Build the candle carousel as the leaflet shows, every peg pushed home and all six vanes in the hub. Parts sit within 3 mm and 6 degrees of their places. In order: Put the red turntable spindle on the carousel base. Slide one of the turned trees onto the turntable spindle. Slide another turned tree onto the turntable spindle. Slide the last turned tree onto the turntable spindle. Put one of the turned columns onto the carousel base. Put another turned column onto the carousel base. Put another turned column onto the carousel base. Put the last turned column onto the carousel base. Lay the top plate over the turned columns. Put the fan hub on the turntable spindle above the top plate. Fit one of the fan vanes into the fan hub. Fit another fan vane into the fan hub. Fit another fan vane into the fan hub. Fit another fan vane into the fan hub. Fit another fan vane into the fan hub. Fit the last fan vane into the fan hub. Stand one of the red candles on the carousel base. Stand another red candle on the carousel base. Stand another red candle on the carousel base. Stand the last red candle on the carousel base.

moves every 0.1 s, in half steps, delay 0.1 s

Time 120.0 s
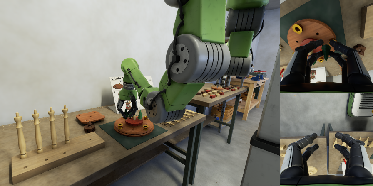C513 R654537502500600500426500433046t518469647i518531646m482531646r482469646e620498437 L488572428494599515404499471014t518515646i518485646m482485647r482515647e519534351

L538514530503512499500
L519520515501506498500
L507522504
L501514498
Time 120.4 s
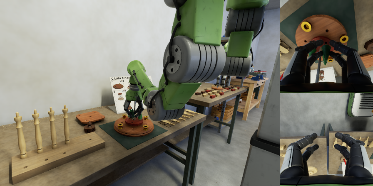C513 R654537502500600500426500433046t518469647i518531646m482531646r482469646e620498437 L493575433496599515403500476014t518515646i518485646m482485647r482515647e520535353

hold
hold
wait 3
L497500496
hold
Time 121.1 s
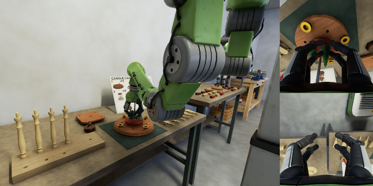C513 R654537502500600500426500433046t518469647i518531646m482531646r482469646e620498437 L493576432496599516403500476014t518515646i518485646m482485647r482515647e520535353

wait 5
L501498498m500506498
L502500501
L502504501
L501508498
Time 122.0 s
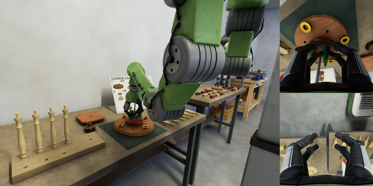C513 R654537502500600500426500433046t518469647i518531646m482531646r482469646e620498437 L493576433496599516403500476014t518515646i518485646m482485646r482515647e520535353

L499508497
L499508497
L499510497
L502510497
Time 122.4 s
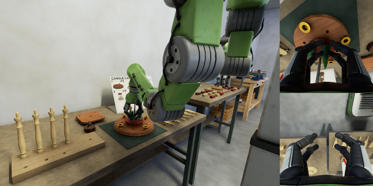C513 R654537502500600500426500433046t518469647i518531646m482531646r482469646e620498437 L493578433496599515403500476014t518515646i518485646m482485646r482515647e520535352

L501510498m500506499
L501510498
L499508497
hold
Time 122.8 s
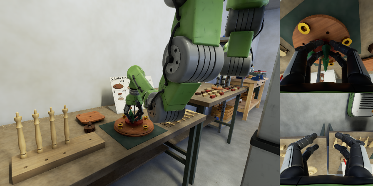C513 R654537502500600500426500433046t518469647i518531646m482531646r482469646e620498437 L493581433496599515403500476014t518515646i518485646m482485647r482516646e520536352

Lr500494499
Lm500505498
hold
hold
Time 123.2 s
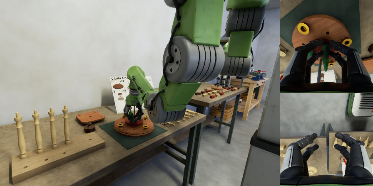C513 R654537501500600500426500433046t518469647i518531646m482531646r482469646e620498437 L493581433496599516403500476014t518515646i518485646m482485647r482516647e520536352

Lm500504498
hold
Lr500494498
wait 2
L499500497t500506500i500494500m500498499r500501498
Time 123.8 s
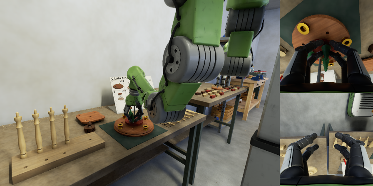C513 R654537502500600500426500433046t518469647i518531646m482531646r482469646e620498437 L493581433496599516403500476014t518515646i518485646m482485646r482515647e520536352

L497500496500502500500t500508500i500492500m500495499r500505498
Lm500494499r500506499
Lm500494500r500506500
Lm500496501r500505501
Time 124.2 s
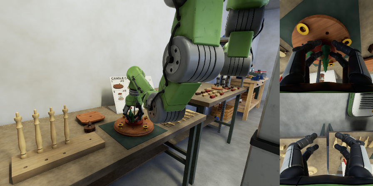C513 R654537502500600500426500433046t518469647i518531646m482531646r482469646e620498437 L493581433496599516403500477027t518522647i518478646m482481645r482518645e520536352

Lr500503501
L499496497r500502501
L500480496
L500462491
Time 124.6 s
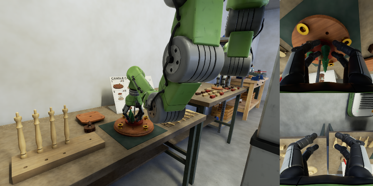C513 R654537502500600500426500433046t518469647i518531646m482531646r482469646e620498437 L492580432496599516403500477030t518523646i518477646m482477646r482523646e520536352

L491446483
L478438474498502499500
L450442463497506498500
L424452451494510499500
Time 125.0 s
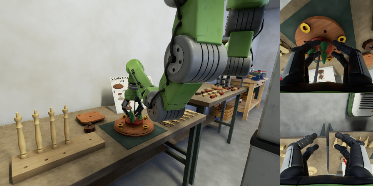C513 R654537502500600500426500433046t518469647i518531646m482531646r482469646e620498437 L490569429496599516402500478030t518523646i518477646m482477646r482523646e519533352

L406458443492512498500
L402460441492512498500
L401460440493512501500
L401460440493512501500
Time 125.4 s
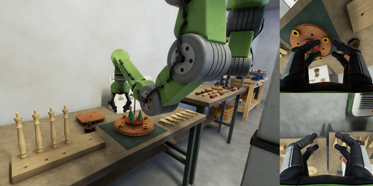C513 R654537502500600500426500433046t518469647i518531646m482531646r482469646e620498437 L471561418499599512401501486030t518523646i518477646m482477646r482523646e512527353

L402460441491512500500
L402460441491512500500
L402460441493512501500
L402460441493512501500
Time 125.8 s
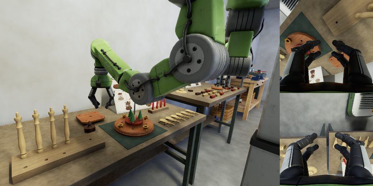C513 R654537502500600500426500433046t518469647i518531646m482531646r482469646e620498437 L454554408500600507400501494030t518523646i518477646m482477646r482523646e505520354

L405462440493510501500
L408464442495510502500
L418472450495510502500
L430486457495510502500
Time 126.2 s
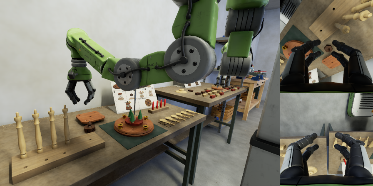C513 R654537502500600500426500433046t518469647i518531646m482531646r482469646e620498437 L432546396501600503400501502030t518523646i518477646m482477646r482523646e491508355

L453514469495506502500
L474540481
L490556492
L497556496501500503500
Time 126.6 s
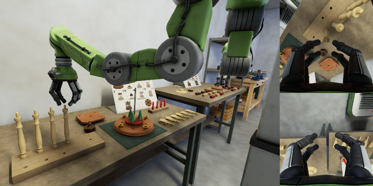C513 R654536501500600500426500433046t518469647i518531646m482531646r482469646e620498437 L423550391501600499400501506030t518523646i518477646m482477646r482523646e487511355

L502546497
L502532497
L501516498
hold
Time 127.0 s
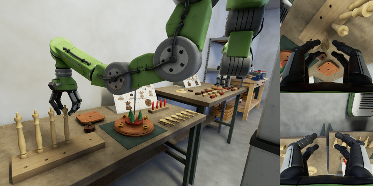C513 R654536501500600500426500433046t518469647i518531646m482531646r482469646e620498437 L423559390501600500400501506030t518523646i518477646m482477646r482523646e488515354

hold
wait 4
Lt500495500i500505500m500505500r500495500
L504500497t500489500i500510500m500510500r500490500
Li500511500m500511500r500489500
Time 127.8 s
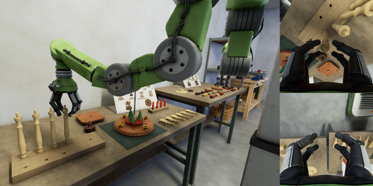C513 R654536501500600500426500433046t518469647i518531646m482531646r482469646e620498437 L423559391500600500400500506025t518520647i518479646m482479646r482521646e488516354

L503498499t500498499i500504499m500504499r500496499
Lt500493497i500510496m500510496r500490496
Lt500488495i500516493m500516493r500484493
Lt500486495i500518493m500518493r500483493
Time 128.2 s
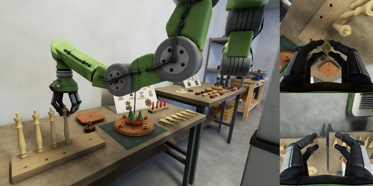C513 R654536502500600500426500433046t518469647i518531646m482531646r482469646e620498437 L423559391500600500400500506010t518513645i518487645m482490644r482510644e488516354

Lt500488495m500512495
Li500518492
hold
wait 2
L501488498
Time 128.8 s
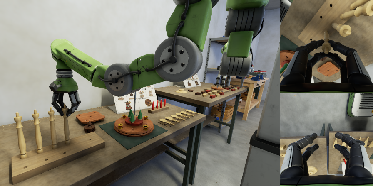C513 R654536501500600500426500433046t518469647i518531646m482531646r482469646e620498437 L423559391500600500400500506008t518511646i518488645m482495643r482506643e488516354

L501474498
L499464497
L500464496
L501470498
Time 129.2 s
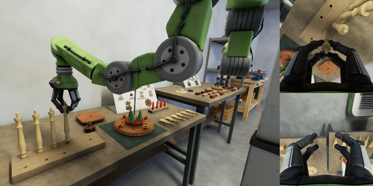C513 R654536502500600500426500433046t518469647i518531646m482531646r482469646e620498437 L423554391500600500400500506008t518511646i518488645m482495643r482506643e488512355

L501476498
hold
hold
hold
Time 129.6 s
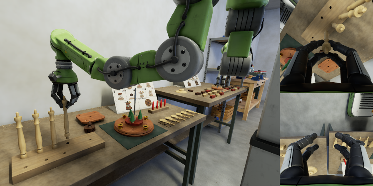C513 R654537502500600500426500433046t518469647i518531646m482531646r482469646e620498437 L423550391500600500400500506008t518511646i518488645m482495643r482506643e487510355

L499498497
hold
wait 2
Re500502500 L508496514500502500500e503488506
L516492534500506500500
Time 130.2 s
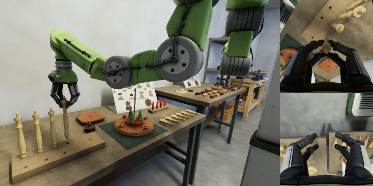C513 R654537501500600500426500433046t518469647i518531646m482531646r482469646e620498437 L423550391500600500400500506008t518511646i518488645m482495643r482506643e487510355

L527488558500510500500
L537486578502512501500
L548486591502512501500
L555488595500514500500
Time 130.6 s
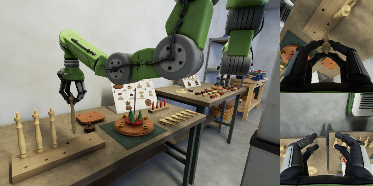C513 R654536501500600500426500433046t518469647i518531646m482531646r482469646e620499437 L429548404500600500401500513008t518511646i518488645m482495643r482506643e489507362

L560490593500514500500
L564490590503516499500
L569494586503516499500
L572496584502516501500
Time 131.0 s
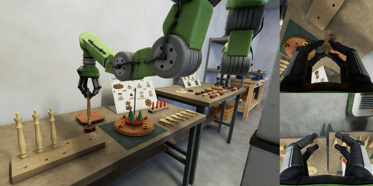C513 R654537502500600500426500433046t518469647i518531646m482531646r482469646e620499437 L440546421500600500402500522008t518511646i518488645m482495643r482506643e492506369

L575498583502516501500
L576498581503516499500
L577498579501516498500
L579500576501516498500
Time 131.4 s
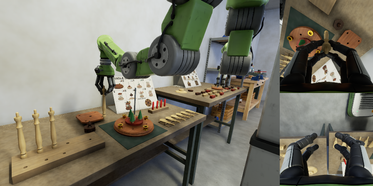C513 R654537502500600500426500433046t518469647i518531646m482531646r482469646e620499437 L458546441500600500406500535008t518511646i518488645m482495643r482506643e498505380

L582500575503518499500
L585502570503518499500
L589504563502516501500
L592506556502512501500
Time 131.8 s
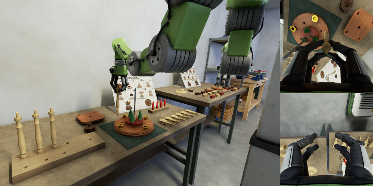C513 R654537502500600500426500433046t518469647i518531646m482531646r482469646e620499437 L475546457500600500411500546008t518511646i518488645m482495643r482506643e505504389

L589508545503512499500
L581510531503512499500
L565516520503510499500
L548522513503506499500
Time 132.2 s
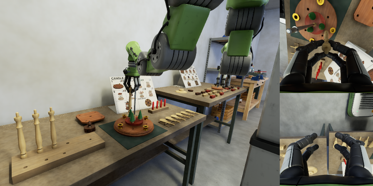C513 R654537502500600500426500433046t518469647i518531646m482531646r482469646e620499437 L493549466500600500415499553008t518511646i518488645m482495643r482506643e512505392

L526524507500504500500
L511522501500502500500
L501514498
hold
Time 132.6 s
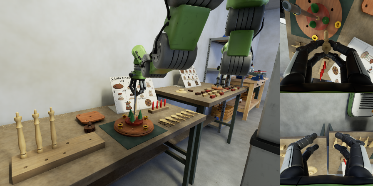C513 R654537502500600500426500433046t518469647i518531646m482531646r482469646e620499437 L498554467500600500417500555008t518511646i518488645m482495643r482506643e514507393

hold
hold
hold
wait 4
L502498497
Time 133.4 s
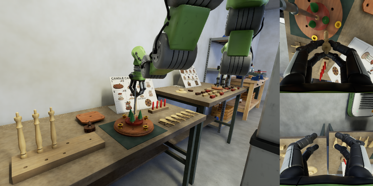C513 R654537502500600500426500433046t518469647i518531646m482531646r482469646e620498437 L497554467500600501417499555008t518511646i518488645m482495643r482506643e514507393

L502502497
L502506497
L502508497
L501508498
L499510497
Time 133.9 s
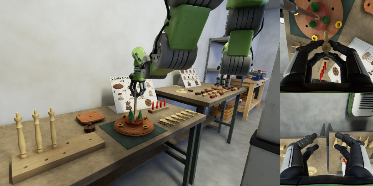C513 R654537502500600500426500433046t518469647i518531646m482531646r482469646e620498437 L498555467500600500417499555008t518511646i518488645m482495643r482506643e514507392

L499510497
L500510496
L500510496
L500510496
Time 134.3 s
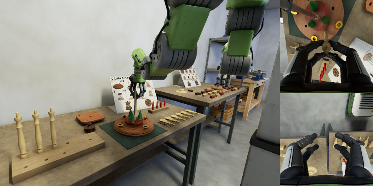C513 R654537502500600500426500433046t518469647i518531646m482531646r482469646e620498437 L498558467500600500417499555008t518511646i518488645m482495643r482506643e514509392

L499508497
L499508497
L499510497
L500514496
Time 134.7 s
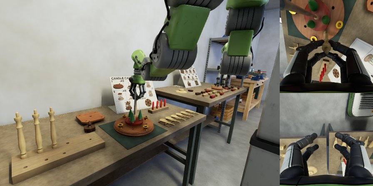C513 R654537502500600500426500433046t518469647i518531646m482531646r482469646e620498437 L498560467500600501417499555008t518511645i518488645m482495643r482506643e514509392

L500516496
L499498497
hold
hold
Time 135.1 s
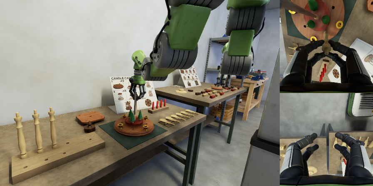C513 R654537501500600500426500433046t518469647i518531646m482531646r482469646e620499437 L498560467499600500417499555008t518512646i518488645m482495643r482506643e514509392

hold
hold
hold
L500500496t500490496i500515494m500509496r500491496
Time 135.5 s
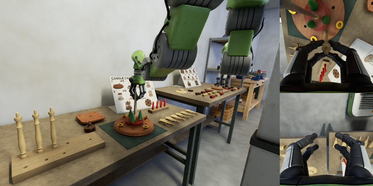C513 R654537501500600500426500433046t518469647i518531646m482531646r482469646e620498437 L498560467500600500417499555008t518511645i518488645m482495643r482506643e514509392

Lt500496499i500507498m500504499r500496499
Lt500501500i500499500m500499500r500501500
hold
Lt500502500i500498500m500498500r500502500
Lt500502500i500498500m500498500r500502500
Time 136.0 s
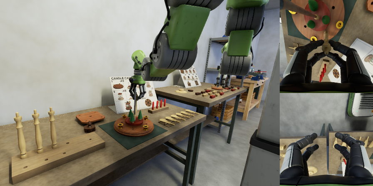C513 R654537502500600500426500433046t518469647i518531646m482531646r482469646e620498437 L498560467500600500417499555011t518513646i518486645m482493643r482508643e514509392

Lt500504500i500495500m500495500r500505500
Lt500508500i500492501m500489502r500511502
Li500494501m500488503r500511503
Li500496501m500490503r500509503
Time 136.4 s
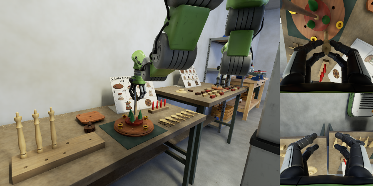C513 R654537502500600500426500433046t518469647i518531646m482531646r482469646e620498437 L498560467500600500417499555023t518519646i518480646m482486644r482515644e514509392

L499494497t500502500m500494501r500506501
L499480497
L499462497i500499500m500498500r500502500
L497444494
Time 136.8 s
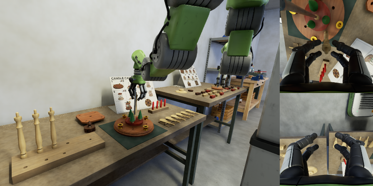C513 R654537502500600500426500433046t518469647i518531646m482531646r482469646e620498437 L498558467500600501417499555028t518522646i518478647m482478646r482522646e514508392

L490434490
L468436480500496500500
L443446466500492500500
L422460450498488499500
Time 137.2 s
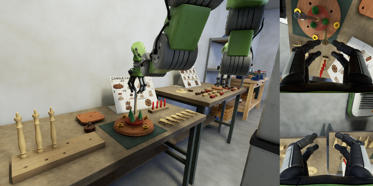C513 R654537502500600500426500433046t518469647i518531646m482531646r482469646e620498437 L494545465499600501416499554029t518522646i518477647m482478646r482522646e511503391

L412470440498488499500
L410480427498488499500
L414486420500488500500
L419492416498486499500
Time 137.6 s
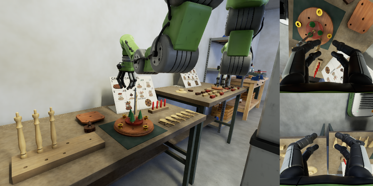C513 R654537502500600500426500433046t518469647i518531646m482531646r482469646e620498437 L478540455500600501412499547029t518522646i518477647m482478646r482522646e506502386

L421496415498482499500
L423500412498482499500
L424502410497484501500
L424504410497484501500
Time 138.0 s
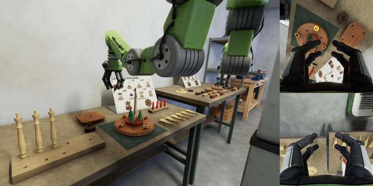C513 R654537502500600500426500433046t518469647i518531646m482531646r482469646e620498437 L460539436500600501407500536029t518522646i518477647m482478646r482522646e499503373

L426504411498484499500
L427504409500486500500
L427504409499486502500
L427504409499486502500
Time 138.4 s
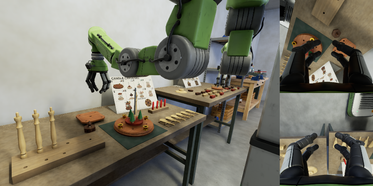C513 R654537502500600500426500433046t518469647i518531646m482531646r482469646e620498437 L446540420501600501404500527029t518522646i518477647m482478646r482522646e495503366

L426504411498486499500
L426504411498486499500
L426504411499486502500
L431506414499486502500
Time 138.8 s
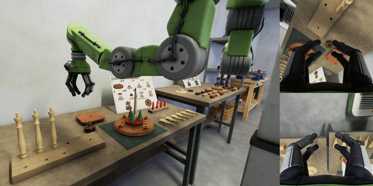C513 R654537502500600500426500433046t518469647i518531646m482531646r482469646e620498437 L429541400501600501401501516029t518522646i518477647m482478646r482522646e488504358

L435504418499486502500
L447514431500488500500
L457522446500490500500
L473538467
